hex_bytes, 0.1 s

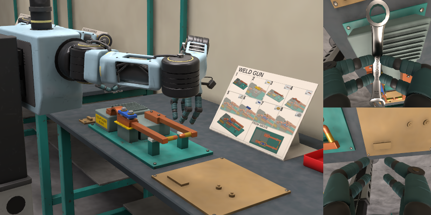R 72 414 1343, -16 98 -8, 46 0 -89, 25, tips 19 -21 131, 19 21 132, -19 20 131, -19 -20 131. L -210 470 1867, 14 97 -18, 93 -7 35, 7, tips 19 11 109, 19 -12 109, -19 -12 109, -19 11 109. Base. Camera 611, 0 27 96, 100 -1 0

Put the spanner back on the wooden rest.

800800800800800800C5E80080080080080080080080080080080080089B8007D77B385B5DCFFF800800800800800800800800800800800800800800800
